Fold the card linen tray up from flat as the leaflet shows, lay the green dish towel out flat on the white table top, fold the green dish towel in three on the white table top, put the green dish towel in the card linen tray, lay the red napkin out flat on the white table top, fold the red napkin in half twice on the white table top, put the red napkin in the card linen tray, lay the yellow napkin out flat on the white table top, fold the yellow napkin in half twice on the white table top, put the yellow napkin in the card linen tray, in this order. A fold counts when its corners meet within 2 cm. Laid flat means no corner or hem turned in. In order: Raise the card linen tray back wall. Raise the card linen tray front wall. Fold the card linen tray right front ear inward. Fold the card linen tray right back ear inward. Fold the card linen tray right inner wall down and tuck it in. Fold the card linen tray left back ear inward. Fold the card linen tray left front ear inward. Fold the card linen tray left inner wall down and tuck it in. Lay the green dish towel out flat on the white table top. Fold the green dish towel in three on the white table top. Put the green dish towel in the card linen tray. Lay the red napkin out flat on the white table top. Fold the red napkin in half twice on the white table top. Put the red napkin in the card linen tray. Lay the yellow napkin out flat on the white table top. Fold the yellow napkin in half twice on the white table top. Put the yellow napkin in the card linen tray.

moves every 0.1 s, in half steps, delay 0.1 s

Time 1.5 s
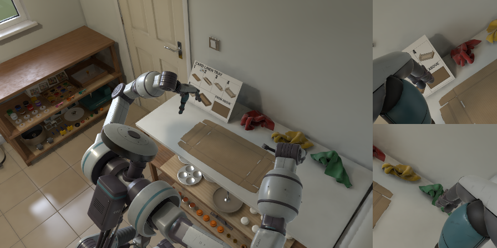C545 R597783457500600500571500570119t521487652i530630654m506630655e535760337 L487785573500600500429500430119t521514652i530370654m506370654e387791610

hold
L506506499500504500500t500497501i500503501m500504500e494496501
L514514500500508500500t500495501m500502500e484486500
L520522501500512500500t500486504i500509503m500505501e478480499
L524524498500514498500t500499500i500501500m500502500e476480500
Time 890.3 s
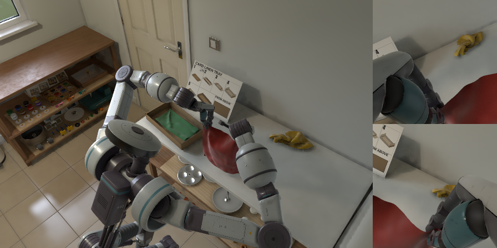C545 R549792504485598509568504573000t520549653i530565656m506561655e562776373 L510794541510598483431494428000t522456655i530438655m506438655e401757608

hold
hold
hold
hold
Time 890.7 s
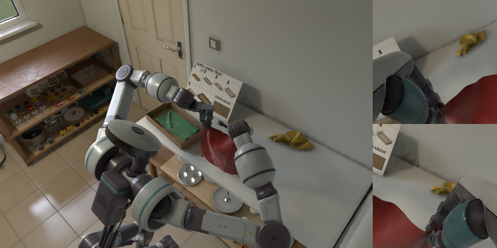C545 R548793504485598508569505572000t520549653i530565656m506561655e563776373 L510793541509598484431495428000t522456655i530438655m506438655e402757607

L500500498
hold
hold
hold
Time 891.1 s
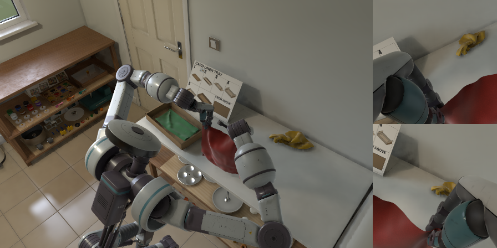C545 R548793504485598508569505572000t520549653i530565656m506561655e563776373 L510793541509598484431495428000t522456655i530438655m506438655e402757607

hold
hold
hold
R490502485498500502500 L490500485498500502500
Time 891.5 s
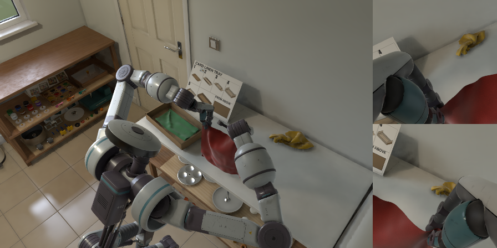C545 R548793504485598508569505572000t520549653i530565656m506561655e563776373 L510793541509598484431495428000t522456655i530438655m506438655e402757607

R479504471497500505500 L478502473497500505500
R474504460495500507500 L468504462495500505500
R473504456493500507500 L464506461493500507500
R469510458491500507500 L462512461493500507500e500492498
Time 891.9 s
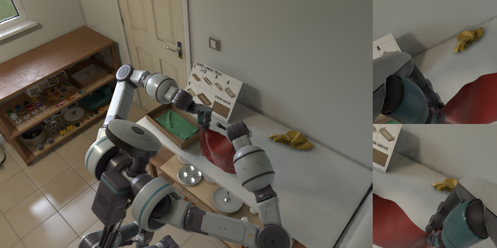C545 R545793499482598506569508572000t520549653i530565656m506561655e561777370 L506794536507598482431492428000t522456655i530438655m506438655e402756607

R465516459491500507500 L462516461491500509500e500492498
R463524459491500509500 L461524459491500509500e502498498
R461530457491500509500 L461532455491500509500
R463542459489500510500 L463542457491500507500
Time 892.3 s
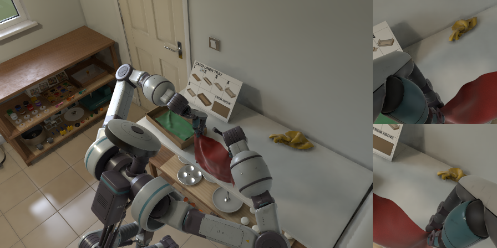C545 R537797490477597501568515571000t520549653i530565656m506561655e559779364 L498797528502597477432484428000t522456655i530438655m506438655e402755607

R466552465491500507500 L466552463491500507500
R478560477491500507500 L476558477491500509500
R492558489493500507500e494514485 L490556489493500509500
R500556498493500507500e497508490 L500554498493500507500
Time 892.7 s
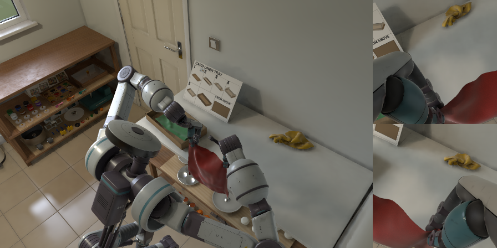C545 R530806482472596495567523570000t520549653i530565656m506561655e557783359 L491807520497596471433476430000t522456655i530438655m506438655e404759608

R500554498495500505500 L502552500495500505500
R498550498495500505500 L500550502495500505500
R500542498497500505500 L500540502496500503500
R502526500498500502500 L500524500496500503500
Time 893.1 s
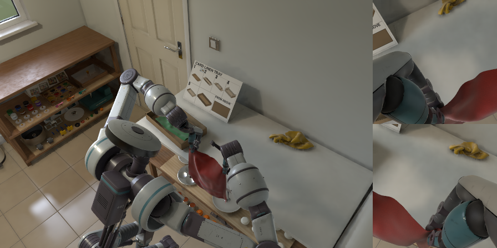C545 R530818481468594491566529569000t520549653i530565656m506561655e556785358 L491818519493594467434471431000t522456655i530438655m506438655e405766609

L500508500
R500500500 L500500500
hold
hold
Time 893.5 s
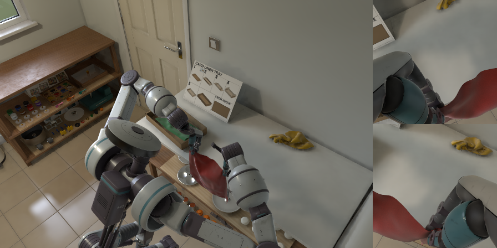C545 R530821481467594490566530569000t520549653i530565656m506561655e556786358 L490821519492594466435469431000t522456655i530438655m506438655e405768610

hold
hold
hold
hold
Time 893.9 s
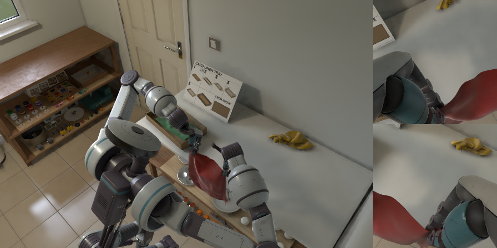C545 R530821481467594490566530569000t520549653i530565656m506561655e556786358 L490821519492594466435469431000t522456655i530438655m506438655e405768610

hold
hold
hold
hold
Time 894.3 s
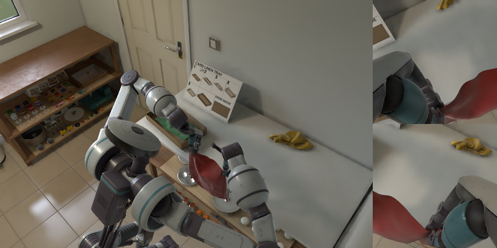C545 R530821481467594490566530569000t520549653i530565656m506561655e556786358 L490821519492594466435469431000t522456655i530438655m506438655e405768610

hold
hold
hold
hold
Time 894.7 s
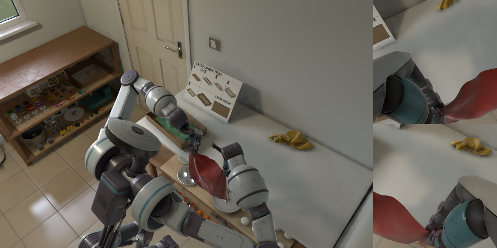C545 R530821481467594490566530569000t520549653i530565656m506561655e556786358 L490821519492594466435469431000t522456655i530438655m506438655e405768610

hold
hold
hold
hold
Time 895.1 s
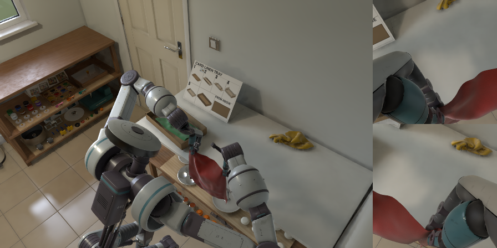C545 R530821481467594490566530569000t520549653i530565656m506561655e556786358 L490821519492594466435469431000t522456655i530438655m506438655e405768610

hold
hold
hold
hold
hold
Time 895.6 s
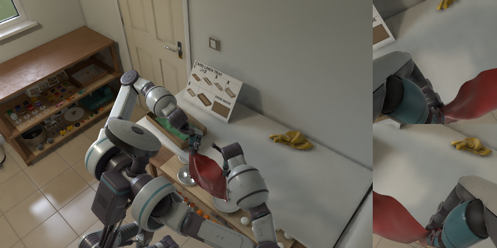C545 R530821481467594490566530569000t520549653i530565656m506561655e556786358 L490821519492594466435469431000t522456655i530438655m506438655e405768610

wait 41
R500502502 L502502502
R510508511 L508508511e496502501
R521514519 L517514522e494508503
R528518524 L523518529e491512505
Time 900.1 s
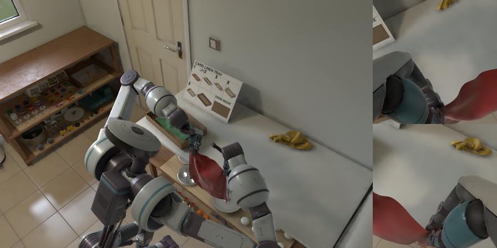C545 R531822483467594491566530569000t520549653i530565656m506561655e556786358 L491822521492594466434469431000t522456655i530438655m506438655e405769610

R528518526 L525518533502500500500
R531518528 L525518533
R531518528 L527518532
R533520531502500498500 L527520532500500498500
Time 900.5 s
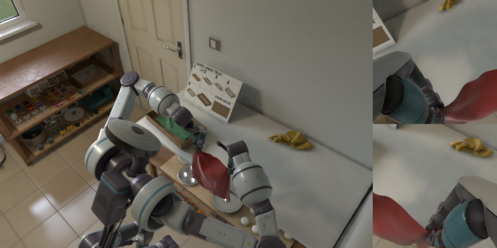C545 R537826488467594490566531569000t520549653i530565656m506561655e559787362 L497825527491594467434469431000t522456655i530438655m506438655e404771611

R533522533 L529522534
R538522535 L532522536
R538524537e514498526 L536524539e501514504
R540522538e513496530 L537524541502500498500
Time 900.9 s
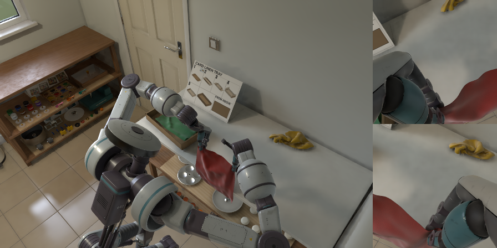C545 R545830495467594490566530569000t520549653i530565656m506561655e561788367 L503830534492594466434470431000t522456655i530438655m506438655e404776612

R541522542e515498534 L539524543
R541526546 L541524544
R542526548502500498500 L544524548
R544528548 L546524550
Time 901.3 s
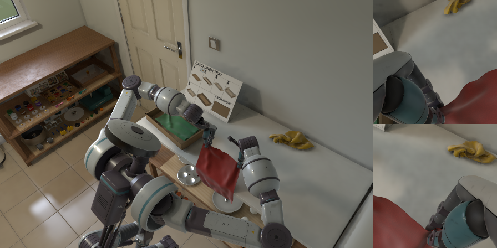C545 R553835504467594490566530569000t520549653i530565656m506561655e565788375 L512835543492594467434470431000t522456655i530438655m506438655e404779612

R544528548 L548526547e514514498
R546530548502502498500 L545528546502498498500e514512498
R546530548 L543530546e514516498
R544532548 L543534546502500498500e512522500
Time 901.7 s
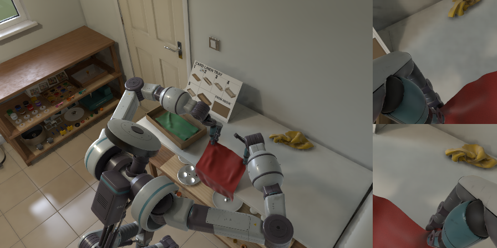C545 R563841514468594491566529569000t520549653i530565656m506561655e568789384 L521840553493594467434471431000t522456655i530438655m506438655e407783612

R544530548e510504541 L544532548e518520497
R543532544502500498500e510504539 L543534546e516520498
R543526542504500497500e508504537 L541530544
R538532537e507512533 L536534539
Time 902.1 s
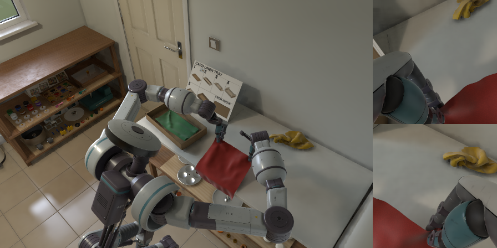C545 R572847524468594491566529569000t520549653i530565656m506561655e571790393 L530847563493594467434471431000t522456655i530438655m506438655e410787612

R536526535 L536528539502498498500
R533528531 L534528537
R531524532502500498500 L532524536502500498500
R531526530 L529522534502500498500
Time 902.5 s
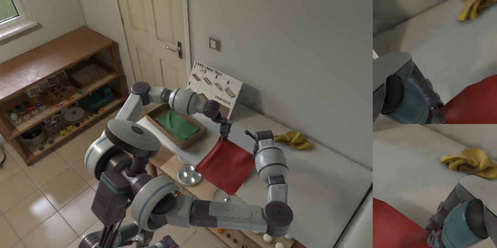C545 R579853531468594492566528569000t520549653i530565656m506561655e572793400 L538853571493594468434472431000t522456655i530438655m506438655e414790611

R529524530 L527522530
R529520530 L527522528
R527520528e505502530 L526520526
R524520527502500498500 L526520526e516506496
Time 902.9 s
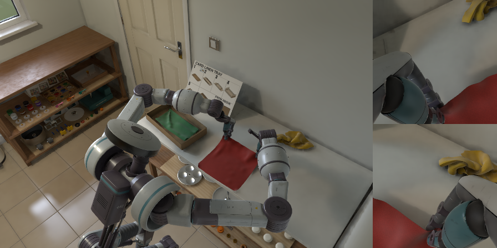C545 R585858537469595492566528570000t520549653i530565656m506561655e573795407 L543858577494595468434472431000t522456655i530438655m506438655e417794610

R522516523 L524518525502500498500
R515506516 L516506514
L505506503
hold
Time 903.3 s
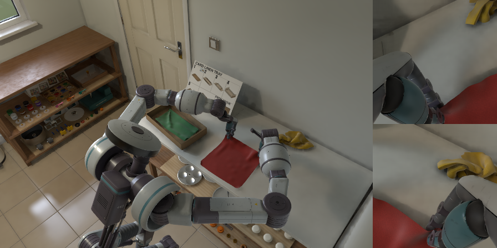C545 R589861541469595492566527570000t520549653i530565656m506561655e574795412 L548861581494595468433473431000t522456655i530438655m506438655e420795609

hold
hold
hold
R507504505 L505504505
R512508510 L508508511
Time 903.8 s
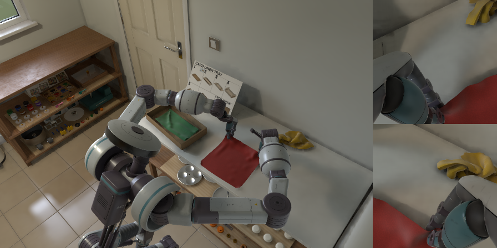C545 R589861541470595493567527570000t520549653i530565656m506561655e574796412 L548861581495595469433473430000t522456655i530438655m506438655e420795609

R515510516 L513510516
R517514518502500500500 L515512520502500500500
R521516519 L517514522
R523518519 L518516524
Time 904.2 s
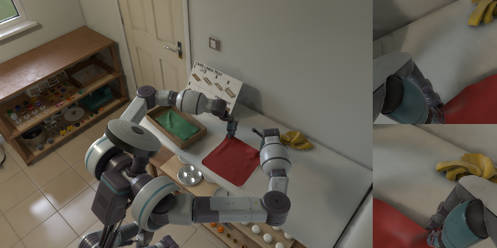C545 R592862544470595493566526570000t520549653i530565656m506561655e574797415 L550862584494595469433473430000t522456655i530438655m506438655e422797608

R521514521 L517516522
R519514519500500498500 L515516520e510504497
R515512516 L513514516e508502497
R512510510 L512508514e508502497
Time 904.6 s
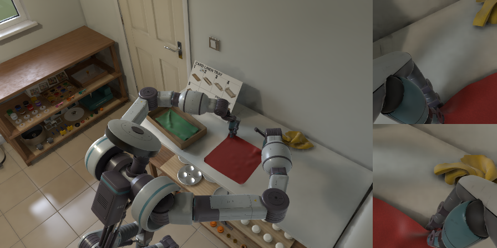C545 R596866548470595493567526570000t520549653i530565656m506561655e574799420 L553866588494595469433474430000t522456655i530438655m506438655e424799607

R507504507 L507504509
hold
hold
hold
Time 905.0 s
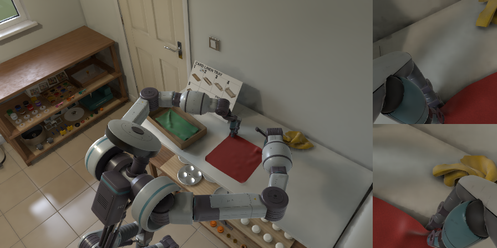C545 R598867550470595493567526570000t520549653i530565656m506561655e574800422 L555867590495595469433474430000t522456655i530438655m506438655e426799607

hold
hold
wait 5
L502500500500500498500
R502500502502500500500t503516495i499488495m500495497 L502500502502500498500t501477493i500509497m500506497
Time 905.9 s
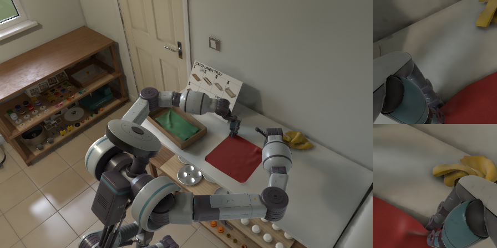C545 R598867549470595493567526570000t520549653i530565656m506561655e574800422 L555867590495595470433474430000t522456655i530438655m506438655e425799607

R503500504504500497500t502508497i499496497m500501498 L503500504t500486496i500502498m500500498
R505500503t502503499i500499498m500503499 L505500503502500498500t500491498i500496501m500498499
R505500505504500497500t501498500i500503499m500506500 L507498505503500495500t499497498i500494500m500494499
R507496507505500495500t502499500i500501499m500504500 L507496509505500495500t500493498i500496500m500499500
